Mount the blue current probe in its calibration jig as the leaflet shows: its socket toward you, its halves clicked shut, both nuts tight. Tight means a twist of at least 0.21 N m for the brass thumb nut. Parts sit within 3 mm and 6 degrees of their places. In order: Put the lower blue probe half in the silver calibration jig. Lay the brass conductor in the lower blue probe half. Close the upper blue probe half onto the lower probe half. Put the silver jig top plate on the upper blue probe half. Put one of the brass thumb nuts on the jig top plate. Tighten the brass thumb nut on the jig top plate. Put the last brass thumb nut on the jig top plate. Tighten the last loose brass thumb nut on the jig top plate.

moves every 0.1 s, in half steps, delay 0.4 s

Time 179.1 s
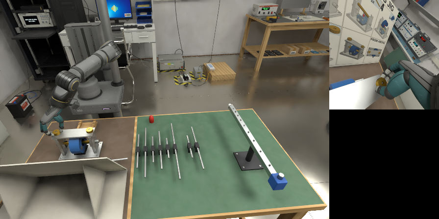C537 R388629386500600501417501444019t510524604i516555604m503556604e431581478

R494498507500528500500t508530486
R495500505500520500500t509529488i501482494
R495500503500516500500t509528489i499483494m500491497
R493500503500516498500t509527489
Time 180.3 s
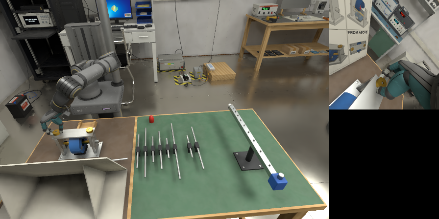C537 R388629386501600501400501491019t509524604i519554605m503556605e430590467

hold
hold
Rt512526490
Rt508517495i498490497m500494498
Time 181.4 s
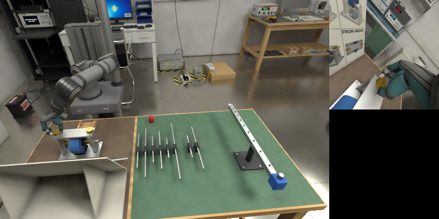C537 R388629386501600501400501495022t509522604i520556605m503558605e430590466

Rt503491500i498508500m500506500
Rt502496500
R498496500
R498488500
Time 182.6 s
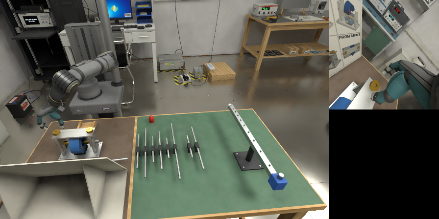C537 R388619388501600501400501495052t513507604i518572605m503572605e428586467

R493462533
R495482515i500505499m500506500
R497492505
hold
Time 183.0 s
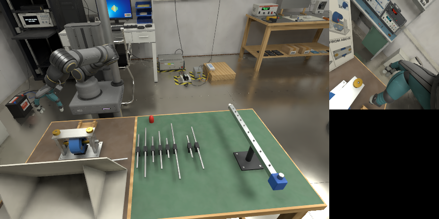C537 R387604398501600501400501495072t512497604i518582605m503581605e429580476

hold
hold
hold
hold
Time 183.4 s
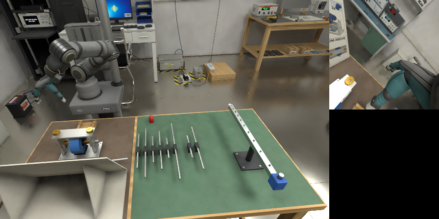C537 R387601401501600501400501495081t512489603i518589604m504590605e429579477

hold
hold
R498500500
hold
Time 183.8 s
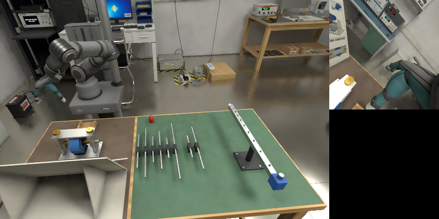C537 R387601401501600501400501495081t512489603i518589604m504590605e429579477

hold
hold
hold
hold
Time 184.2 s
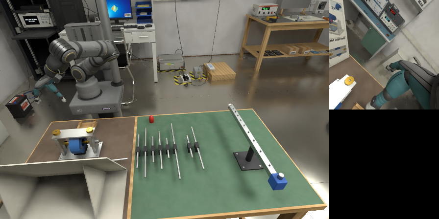C537 R387601401501600501400501495081t512489603i518589604m504590605e429579477

done
